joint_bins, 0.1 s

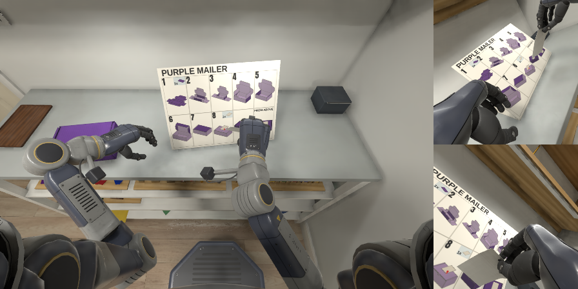R joints -5 -9 -35 125 -65 -53 50, 456 -85 991, 74 -8 -67, 66 -8 74, 0, tips 16 40 123, 21 51 125, 4 50 124, -12 48 121, -28 49 109. L joints 8 12 28 119 52 -104 -46, 416 217 939, 21 -28 -94, -76 55 -34, 34, tips 15 -22 124, 21 -71 125, 4 -71 125, -12 -72 122, -28 -74 109. Torso joints 564. Base. Head 0 55. Camera 104 1 1414, 57 0 -82, 0 -100 0

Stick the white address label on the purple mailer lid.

124 138 121 121 126 116 132 0 128 128 128 128 128 128 128 128 128 128 128 128 128 128 128 128 128 128 128 128 128 128 91 128 128 128 128 128 128 128 128 128 128 128 128 128 128 128 128 128 128 128 128 128
